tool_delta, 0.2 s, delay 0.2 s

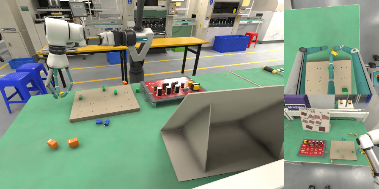R -392 362 584, -21 98 -6, 30 12 95, 17, tips 0 -22 199, 11 4 199, -11 4 199. Base. Camera 398, 0 53 85, 100 0 0

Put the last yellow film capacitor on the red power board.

R459479488534527572485t500499500i492499498m507498498 B500500500
